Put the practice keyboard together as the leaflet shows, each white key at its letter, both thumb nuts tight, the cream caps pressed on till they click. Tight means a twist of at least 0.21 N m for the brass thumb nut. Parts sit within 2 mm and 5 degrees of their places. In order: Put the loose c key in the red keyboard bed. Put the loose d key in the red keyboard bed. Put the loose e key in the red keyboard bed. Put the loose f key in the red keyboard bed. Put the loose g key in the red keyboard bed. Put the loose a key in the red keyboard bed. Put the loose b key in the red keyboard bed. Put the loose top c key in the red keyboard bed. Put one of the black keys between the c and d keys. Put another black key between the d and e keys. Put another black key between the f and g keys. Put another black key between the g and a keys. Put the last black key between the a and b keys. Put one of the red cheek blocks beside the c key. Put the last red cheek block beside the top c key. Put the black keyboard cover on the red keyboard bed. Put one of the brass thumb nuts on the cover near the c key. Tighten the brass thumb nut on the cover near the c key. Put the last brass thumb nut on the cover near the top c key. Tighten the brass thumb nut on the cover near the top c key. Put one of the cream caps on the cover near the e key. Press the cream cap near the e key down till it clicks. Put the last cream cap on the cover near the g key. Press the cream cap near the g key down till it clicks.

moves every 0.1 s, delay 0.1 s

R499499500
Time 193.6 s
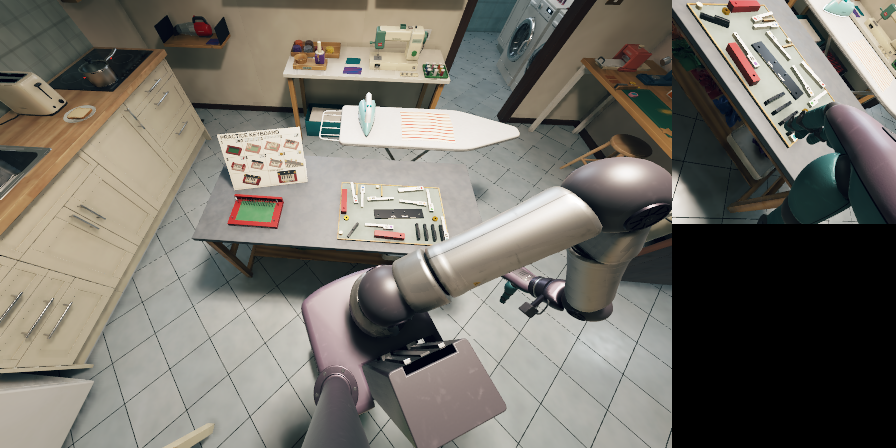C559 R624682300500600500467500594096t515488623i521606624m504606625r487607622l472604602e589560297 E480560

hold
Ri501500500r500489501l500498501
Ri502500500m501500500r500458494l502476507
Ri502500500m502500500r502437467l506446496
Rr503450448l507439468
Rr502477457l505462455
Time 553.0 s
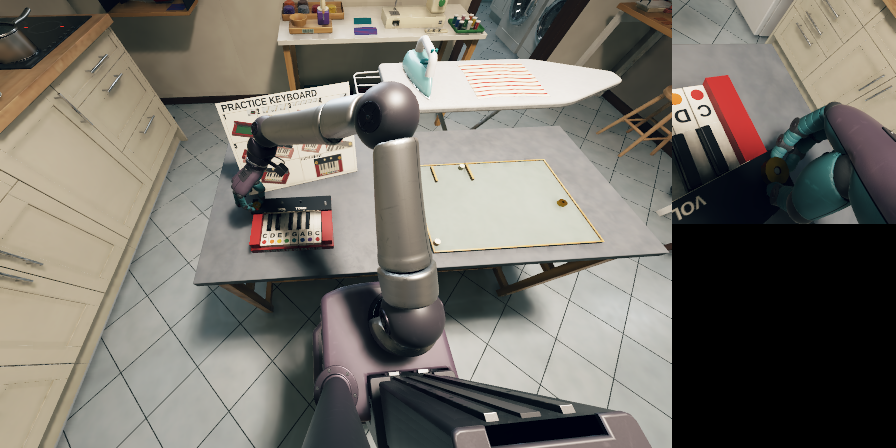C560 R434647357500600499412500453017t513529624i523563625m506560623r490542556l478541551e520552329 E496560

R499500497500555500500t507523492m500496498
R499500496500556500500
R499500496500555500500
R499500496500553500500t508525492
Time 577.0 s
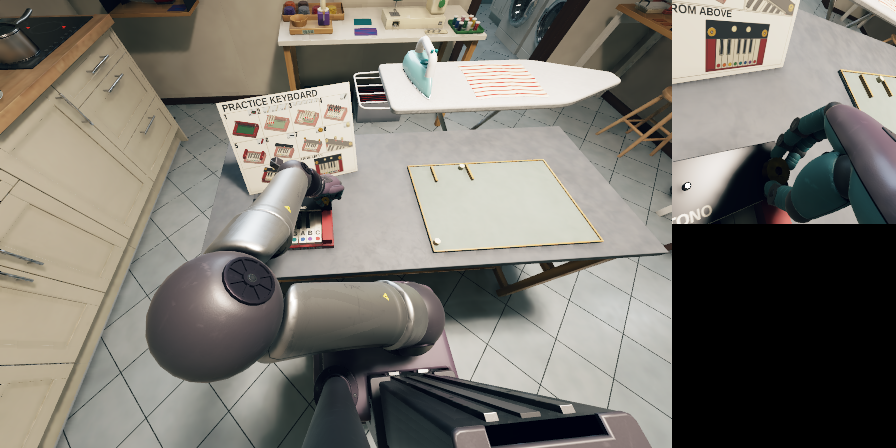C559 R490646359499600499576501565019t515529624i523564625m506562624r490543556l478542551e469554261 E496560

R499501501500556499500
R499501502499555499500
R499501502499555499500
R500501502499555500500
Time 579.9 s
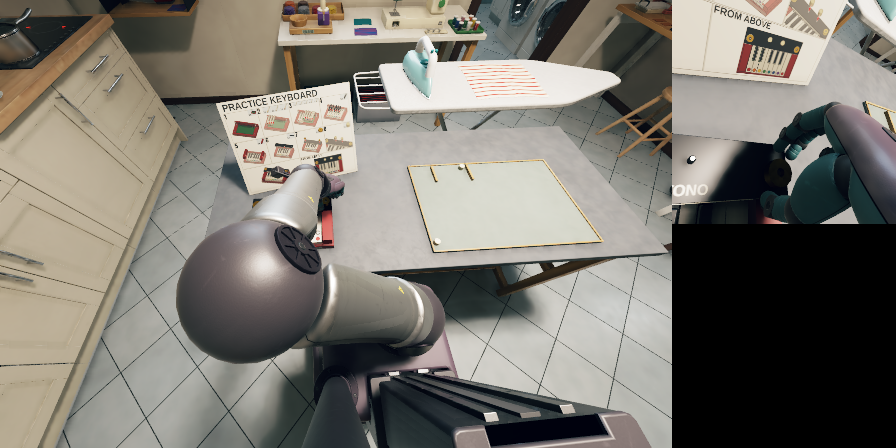C559 R490647360500600497526503597040t515519624i524574625m507574626r490540565l479539559e490537266 E496560

R499498499502463502500
R499497499502476501500
R500498499501484501500
R500499499500487501500
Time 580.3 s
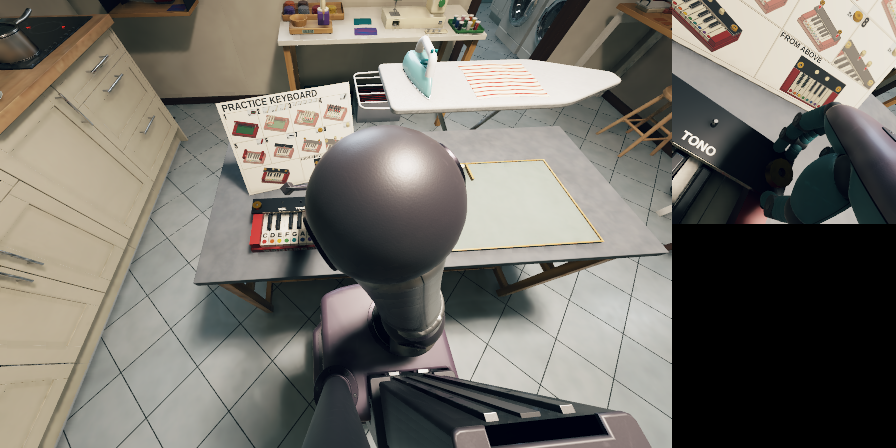C560 R489647359500600499492501600040t515519624i524574625m507574626r490540566l479539559e505531273 E496560

R501499500500488501500
R501499500500488501500
R501498500500488501500
R501499499500488501500
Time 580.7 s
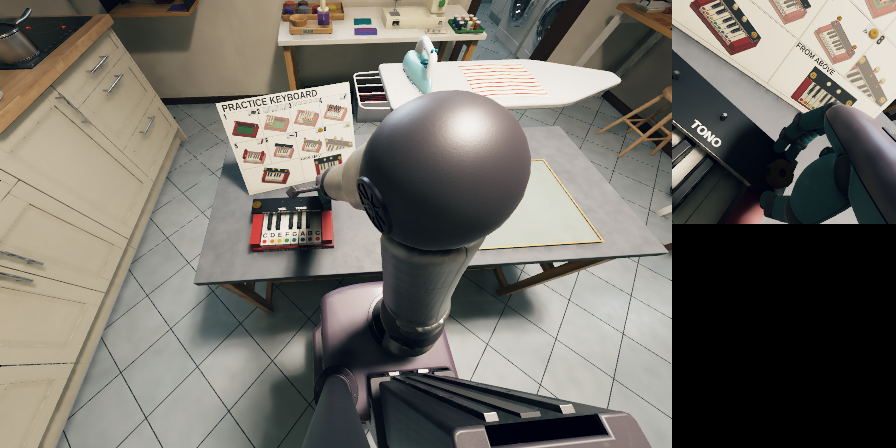C559 R489647359500600498476501597040t515519624i524574625m507574626r490540566l479539559e516528279 E496560

R501498499500488500500e525498511
R501499499500488500500
R500499499500487500500
R501499500500487501500
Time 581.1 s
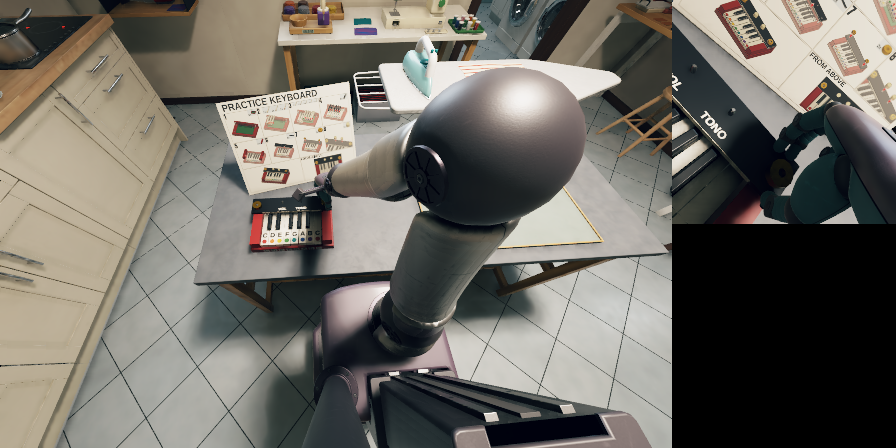C559 R490647359500600498463502593040t515519624i524574625m507574626r490540566l479539559e525527283 E496560

R501499500501487501500
R501498500501487501500e527502513
R500499499500487501500
R500499499500487501500
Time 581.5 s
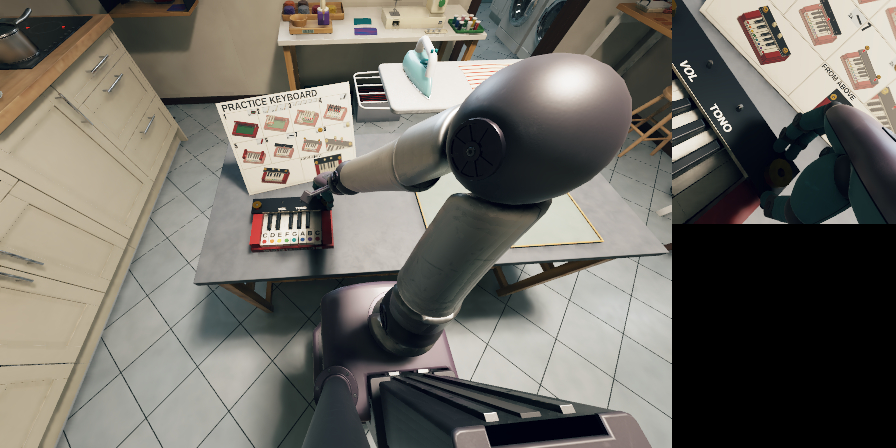C560 R490647359500600499450501586040t515519624i524574625m507574626r490540566l479539559e534528287 E496560

R500499499500486501500
R500499499500486501500e523504511
R500499500500486500500
R500499500500487500500
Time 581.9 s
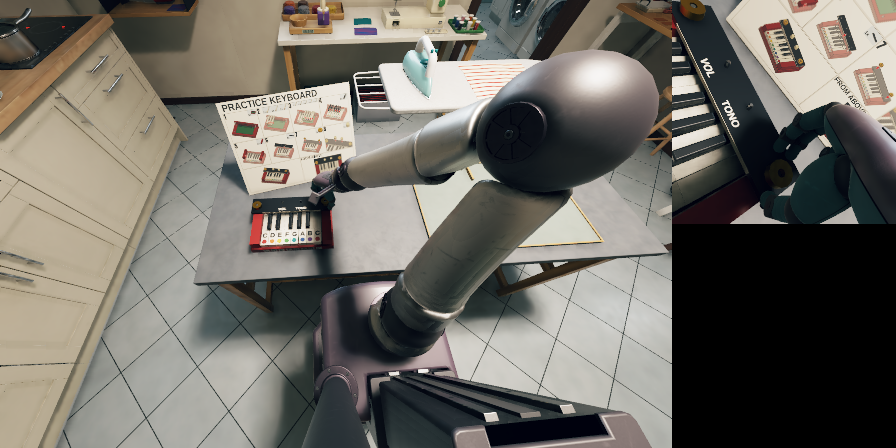C560 R489647359499600499438501579040t515519624i524574625m507574626r490540566l479539559e540529290 E496560

R500499500500487500500
R501499499500475501500
R500499499500458501500e544520531
R501499499501442502500e547527541
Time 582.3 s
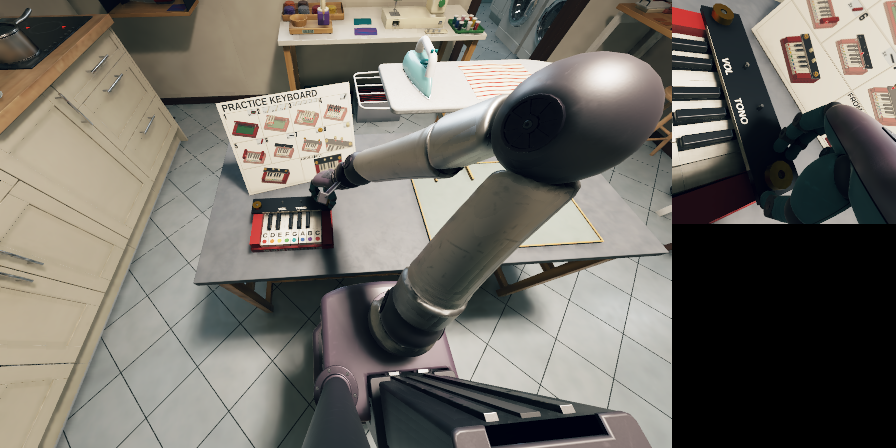C559 R489647359500600498423501564040t515519624i524574625m507574626r490540566l479539559e546531294 E496560

R501498500501433502500
R501499499501430502500
R501499499500429501500
R502500498500429501500
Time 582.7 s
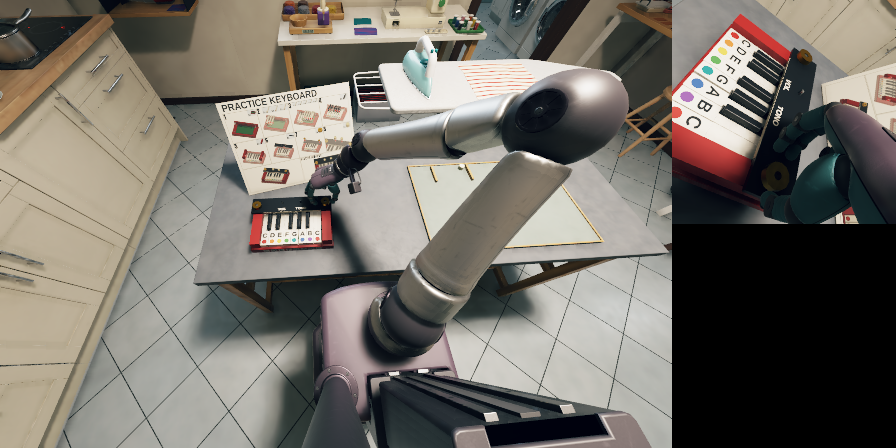C560 R489646359499600500401499485040t515519624i524574625m507574626r490540566l479539559e561543312 E496560

R502500499500429501500
R502501499500429500500
R501501499500429500500
R501501499500429499500
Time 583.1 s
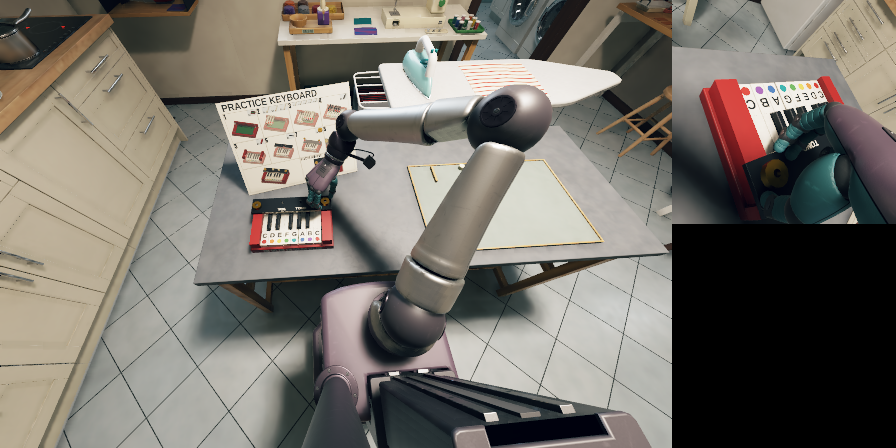C560 R489646359498600500442499418040t515519624i524574625m507574626r490540566l479539559e559556328 E496560

R501500499500430499500t500501500i500499500m500498500
R501500499500444499500t500512500i500488500m500488500
R500499499
R500499499500487499500t500509498i499496499m500495498r500500499
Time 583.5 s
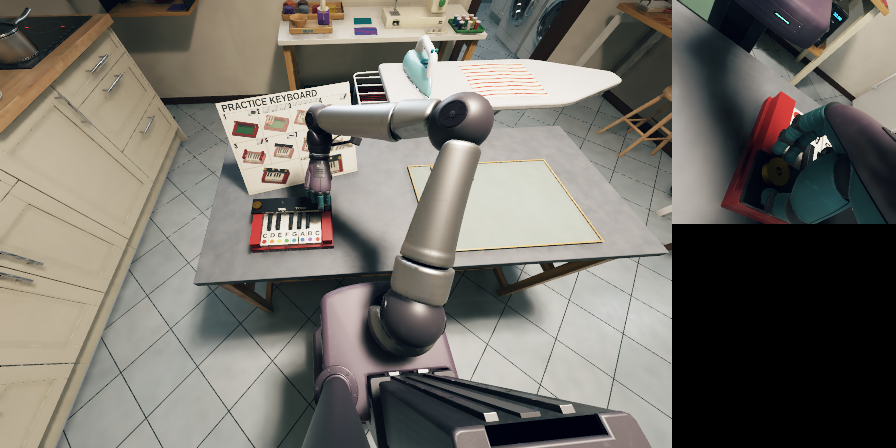C560 R490647359498600499501499400028t515525624i524568626m507568626r490540566l479539559e551562336 E496560

Rt500500499i500498499m500498499r501500500
Rt500509497i499494498m500495498r500500499l500500499
Rt501519495i499488497m499490497r500500497l500500497
R500499499500506500500t503530489i498484495m499486494l501500497
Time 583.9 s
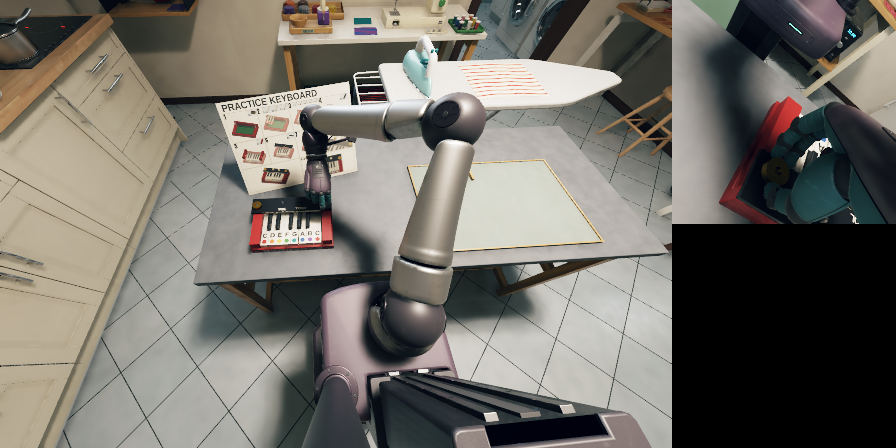C560 R489647359499600499507499400020t515528624i524564625m506562624r490540564l479539558e549563337 E496560

R500499499500514500500t503531488i498483495m499487494r500500497
R501499499500527500500t502523492i498487496m500492496r500500497l501501498
R501499499500539499500t502518495i498490497m500494498l501501498
R500500499500549499500t503515496i498492498m500495499r500500497l500500498
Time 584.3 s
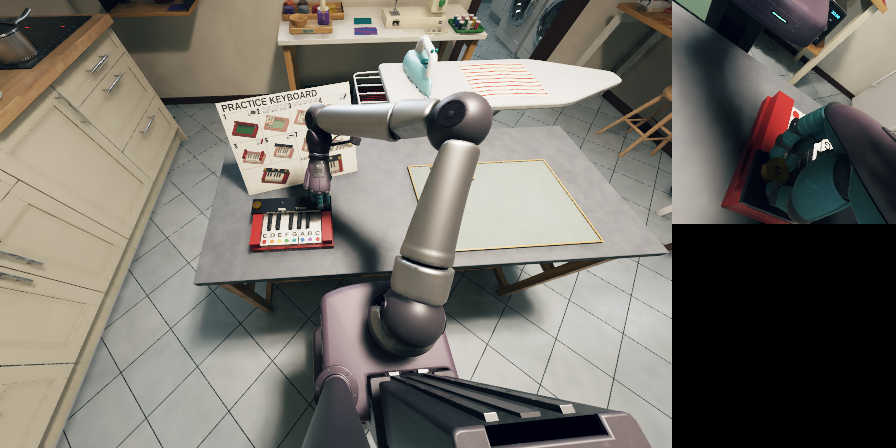C560 R489646359499600499488499401018t514529624i524563625m506561624r490540561l479540555e551562336 E496560

R500500499500553499500t503513497i498493498m500496499r500501497l500500498
R500500499500555500500l500500498
R500500499500555500500t504513496i499494498r500501498l500501498e519473465
R500500499500555500500m500497498r500501498
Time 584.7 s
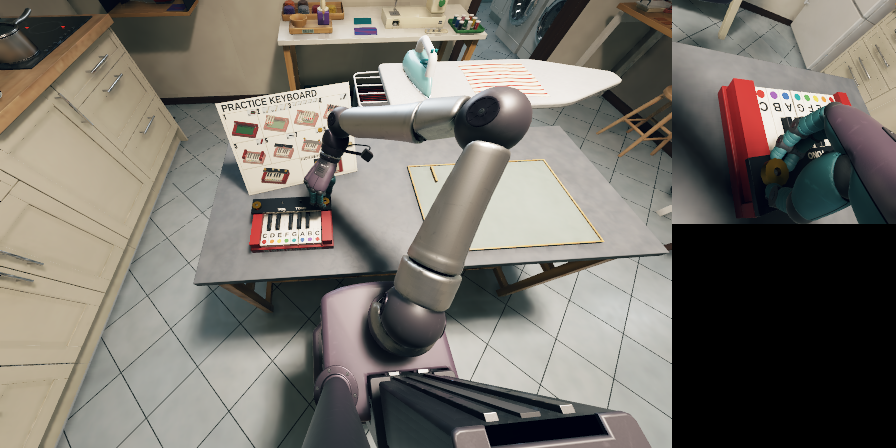C560 R489646359500600499429499429019t514528624i524563625m506560624r490541558l479540552e560554325 E496560

R500500499500555500500t504512497i499495499m500498499l500501499
R500500498500555500500r499501499l500501499
R500500498500555500500t504516496m500497499r499501499
R500500498500555500500i499495498
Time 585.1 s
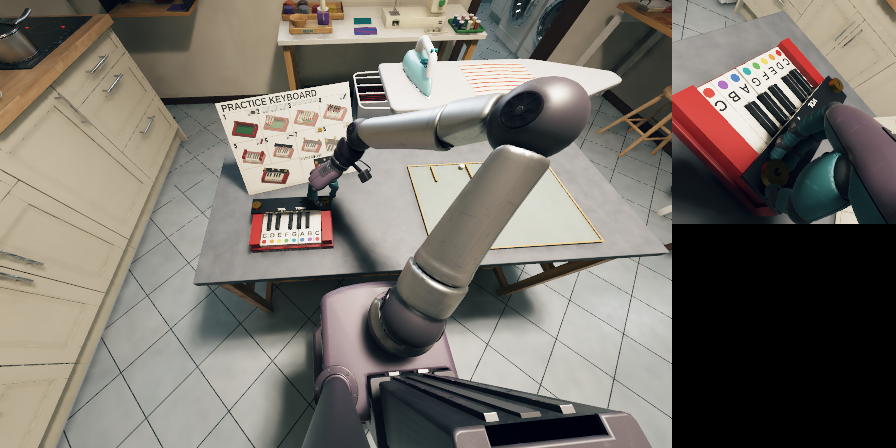C560 R489646359500600499403500477019t514527624i524562625m506560624r490542556l478541551e562546316 E496560

R500500498500555500500t505515496r500501499
R500500498500555500500
R500501498500555500500
R500501498500549499500t506517496
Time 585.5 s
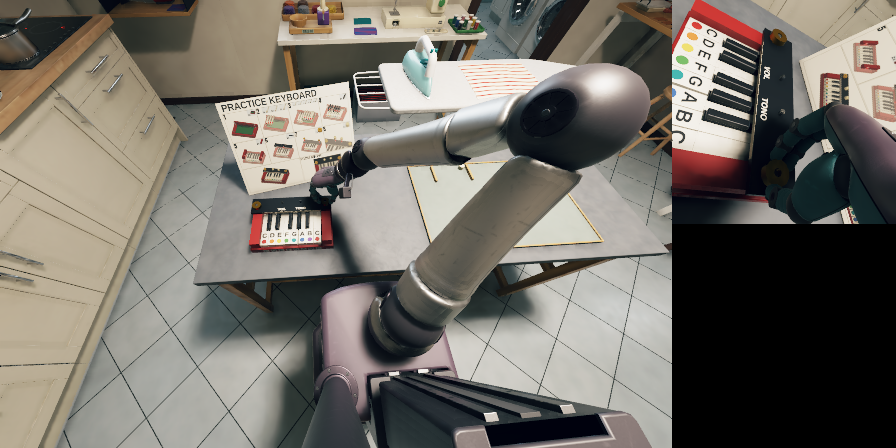C560 R489646360499600499411500545019t513528624i524562625m507560624r490543556l478542551e554535299 E496560

R499500498500539499500
R499500497500530500500
R498501497500525500500
R498501498500523500500t506515496m499496499
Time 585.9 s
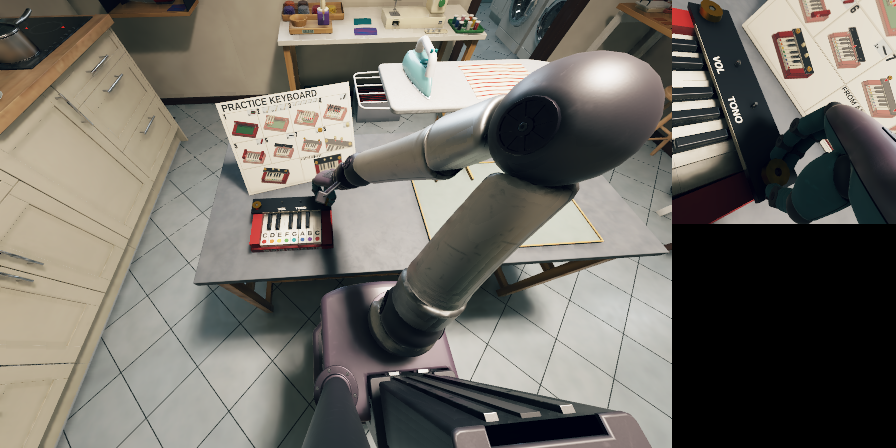C560 R490646360499600499433501575019t513528624i524563625m507561624r490543556l478542551e544530293 E496560

R498501498500519499500
R498500498500516499500
R498501498500514499500
R498501498500513500500
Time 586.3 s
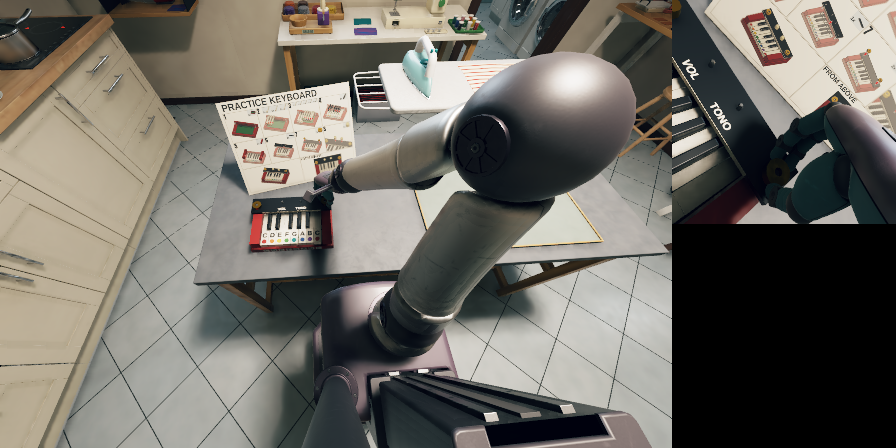C559 R490646360499600498452501587019t514528624i523563625m506560624r490543556l478542551e533528287 E496560

R498501498500512500500
R498501498500512500500t507514496m500497499
R498501498500511499500
R498501498500512499500
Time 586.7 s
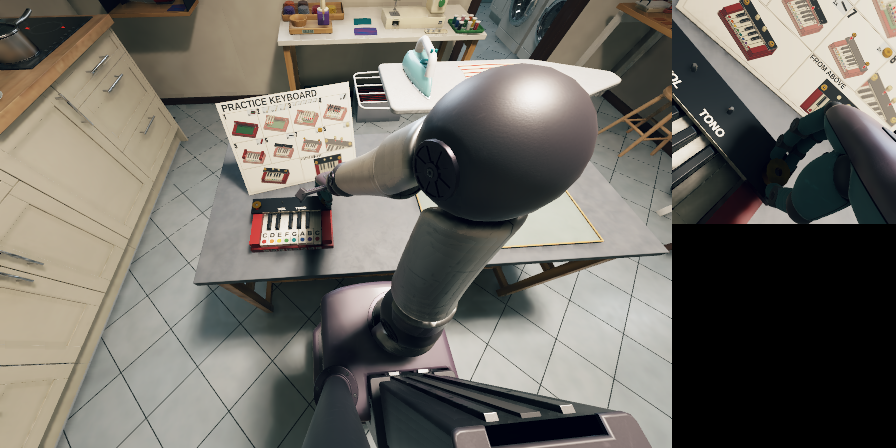C559 R490646360499600499465501594019t514528624i523563625m506561624r490543556l478542551e524527283 E496560

R498501499500512499500e471503487
R498501499500514499500t507515495i499493498m500496498
R498501499500517499500
R498501499500519499500t506516495
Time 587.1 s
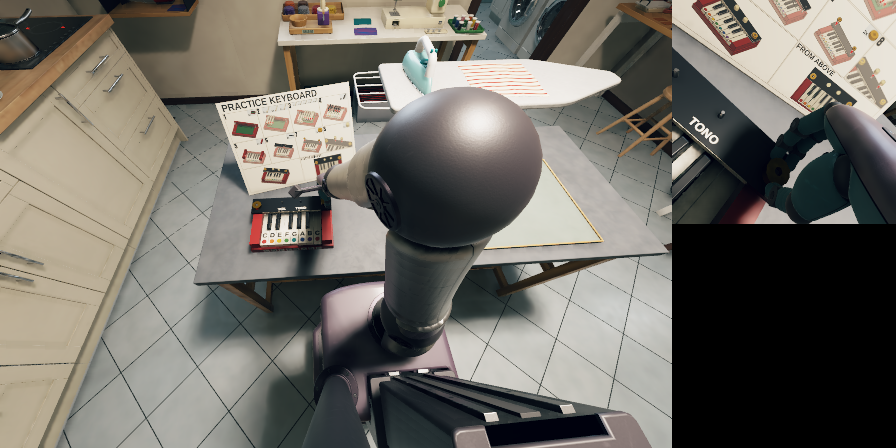C559 R490647360499600498480501598019t515528624i523563625m506560624r490543556l478542551e515528278 E496560

R498500499500520499500t506519495i499491498m500495499e458512478
R498500499500520499500t506521494m500494498
R498501499500527499500i498490497
R498501499500537499500t506519494
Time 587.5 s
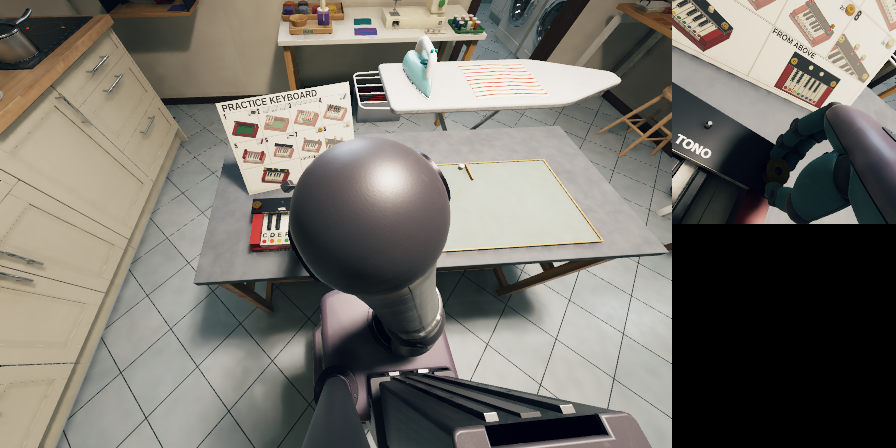C559 R490646360499600498503502600018t515529624i524563625m506561624r490543556l478542551e502531272 E496560

R498501500500547499500t506517495i499491497m500495498
R498501500500552499500t506516496i499492498m500496499
R498501500500554498500t506515496i499493498
R498501500500555498500
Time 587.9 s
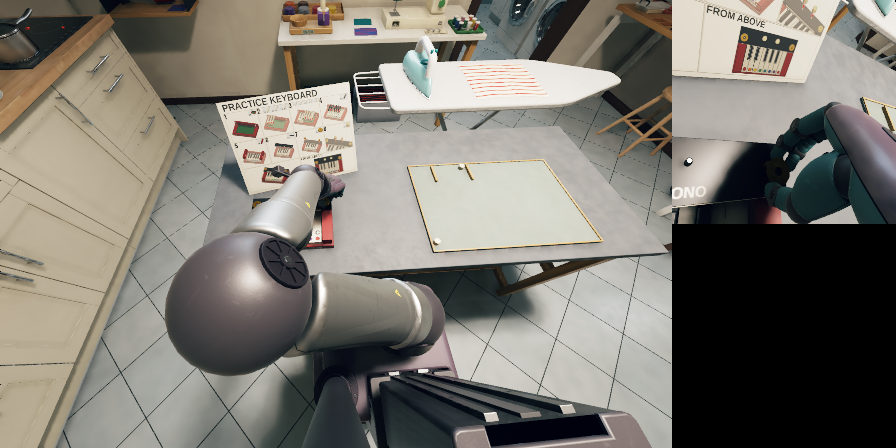C559 R490646360498600499552502586019t515528624i523563625m506560624r490543556l478542551e480544262 E496560

R498501500500555498500t506514496
R499501500499555499500m500497498
R499501500499555499500i499494498
R499501501499555499500t505514496i499493498
